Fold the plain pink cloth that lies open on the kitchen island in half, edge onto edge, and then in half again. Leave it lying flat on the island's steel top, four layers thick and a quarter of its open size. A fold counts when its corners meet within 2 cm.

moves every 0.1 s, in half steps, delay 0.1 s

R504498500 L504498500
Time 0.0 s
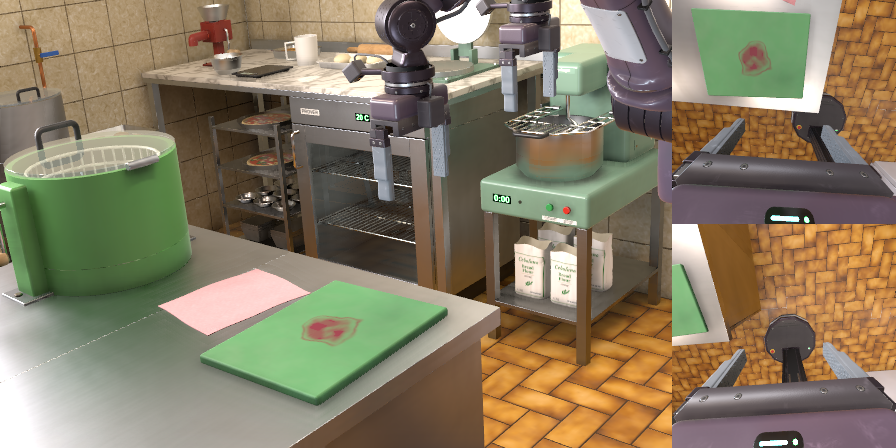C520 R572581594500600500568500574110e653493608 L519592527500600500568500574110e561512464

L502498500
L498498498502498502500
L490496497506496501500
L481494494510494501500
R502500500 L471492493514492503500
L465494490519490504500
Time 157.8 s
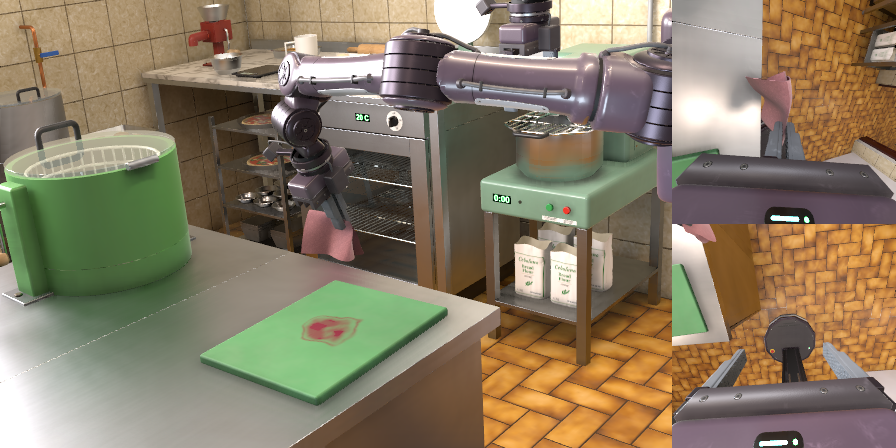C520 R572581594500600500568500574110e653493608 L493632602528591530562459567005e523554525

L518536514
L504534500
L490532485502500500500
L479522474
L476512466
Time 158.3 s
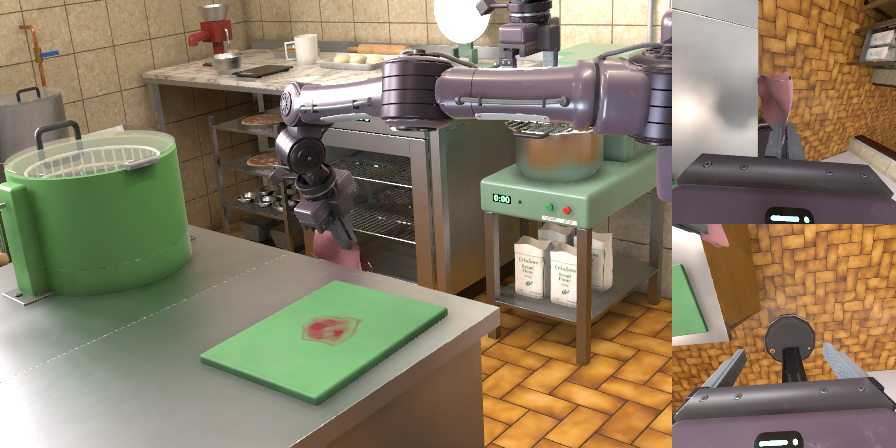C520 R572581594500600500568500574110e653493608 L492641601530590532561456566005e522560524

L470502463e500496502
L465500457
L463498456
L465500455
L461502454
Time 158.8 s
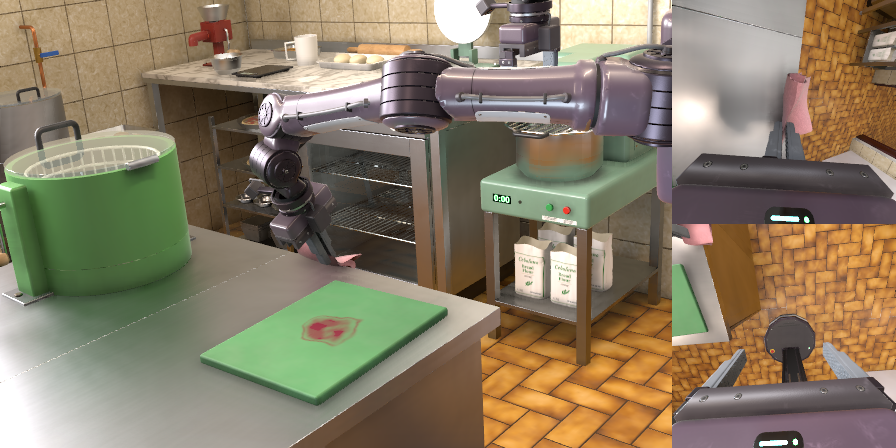C520 R572581594500600500568500574110e653493608 L482642590530590533561456566005e522559523

L461502452
L463502452
L465502455
L472500463
L481498472
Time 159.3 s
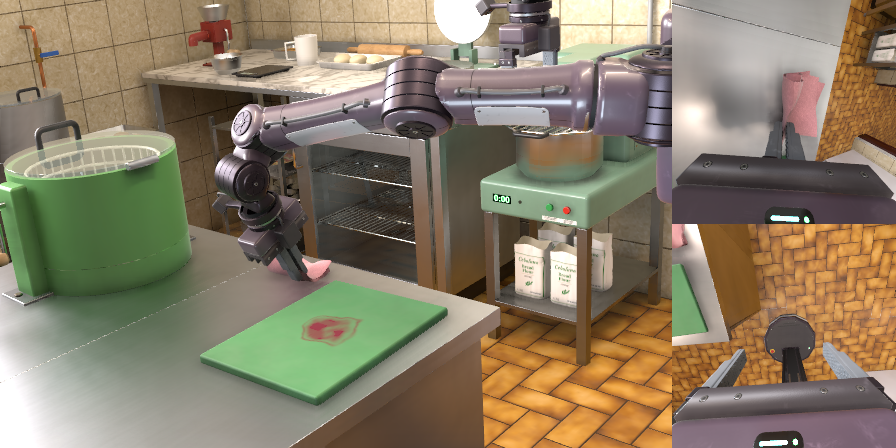C520 R572581594500600500568500574110e653493608 L470643578530590532561456566005e523562528

L490498483
hold
hold
hold
hold
L508486499494504505500
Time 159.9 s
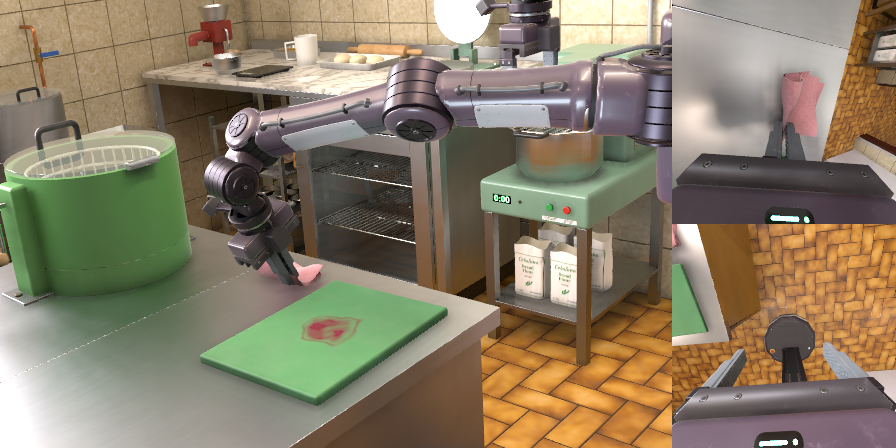C520 R572581594500600500568500574110e653493608 L468643576529590532561456566005e524562529

L510472499489512509500
L510460501486518516500
L512456501484520518500
L512458499486524518500
L510466497488528515500
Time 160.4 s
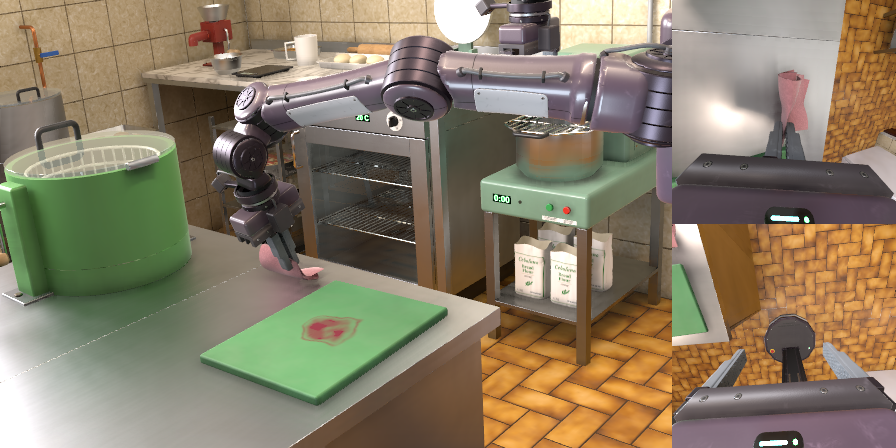C520 R572581595500600500568500574110e653493608 L469634576522596518575472560005e525552530

L508476497489532513500
L506486497493540513500
L506490495495552513500
L505492493497562510500
L504492496497572510500
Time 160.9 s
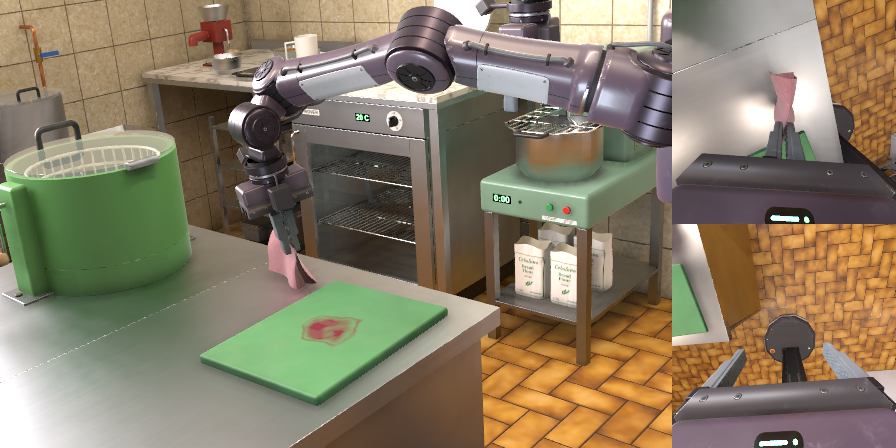C520 R572581594500600500568500574110e653493608 L470630576514599504595485527005e527546534

L503494494499580510500
L503494494501584510500
L503492492503586510500
L503494492503584508500e496490484
L501494492505580506500e492504485
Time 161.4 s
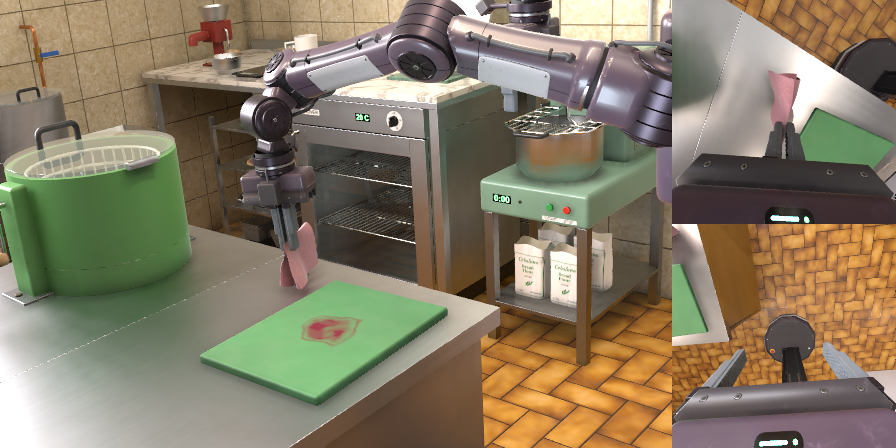C520 R572581594500600500568500574110e653493608 L470628574505600497587494452004e527542531

L501496494504574504490e492508483
L502496496504566504500
L504496496502552504500e495506488
L504496496502540502500
L504498498502522502500
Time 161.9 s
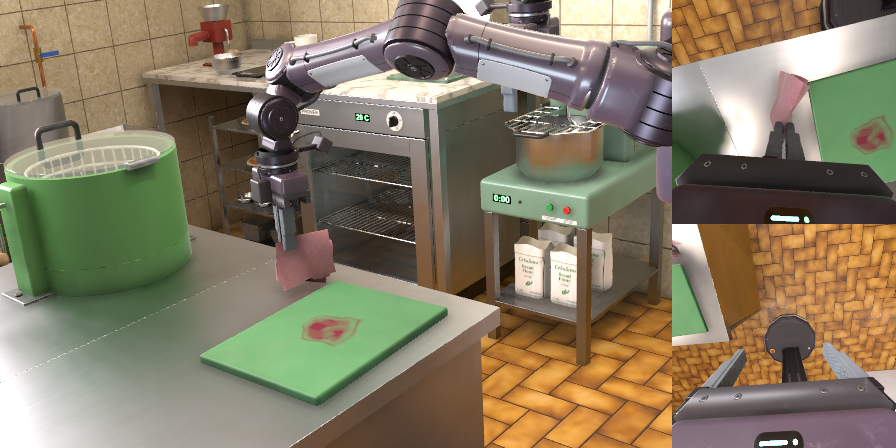C520 R572581594500600500568500574110e653493608 L469628573500600499544499410004e526542525

hold
L504496500500502500500
hold
hold
hold
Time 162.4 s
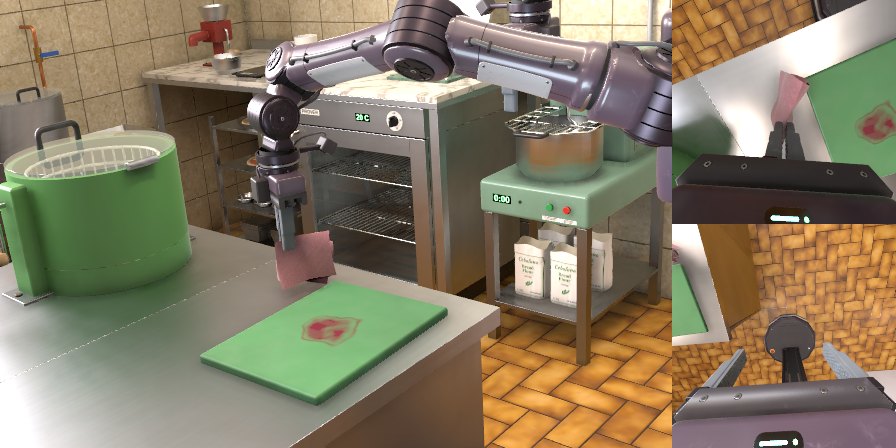C520 R572581594500600500568500574110e653493608 L469627573500600500538500407004e526541524

hold
hold
hold
hold
hold
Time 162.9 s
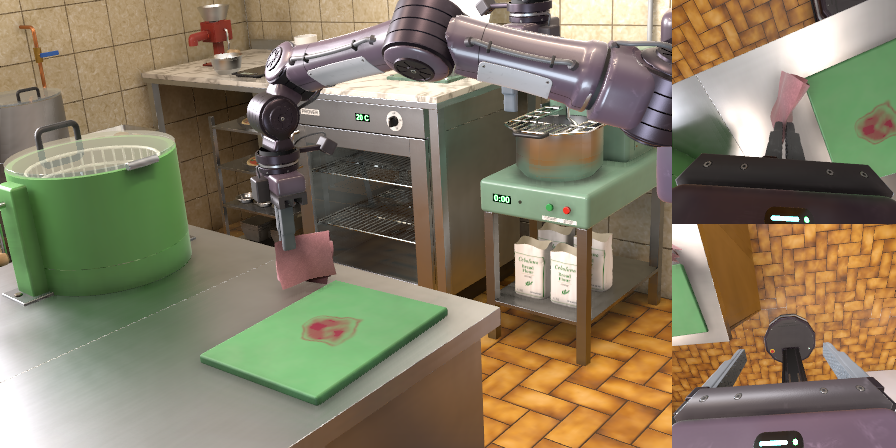C520 R572581594500600500568500574110e653493608 L469627573500600500538500407004e526541524

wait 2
L504496502502502500500
L507494511504514502500
L513490525507528505500
L520486538509538507500e498502496
L523482548513546507500e496506498
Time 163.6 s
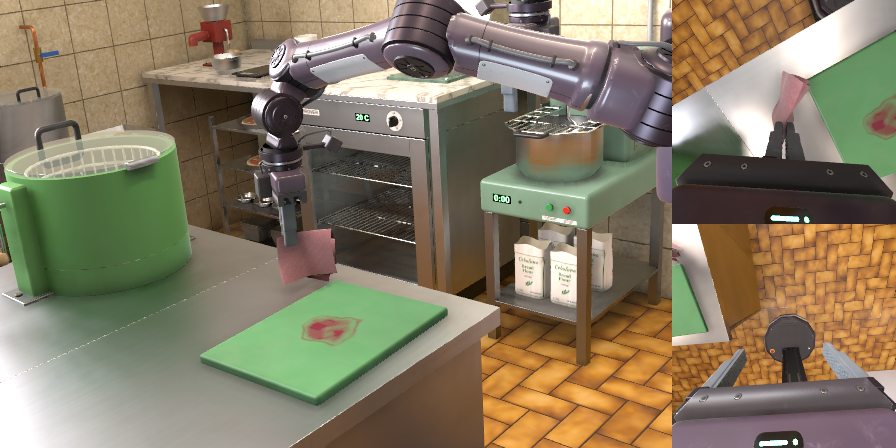C520 R572581594500600500568500574110e653493608 L471626578497600505520505402004e526540522

L524484552515550505500e498506500
L524486554516552502500e499506506
L524492552516550502500e497512508
L523496550516548502500e497514510
L523498546516548500500
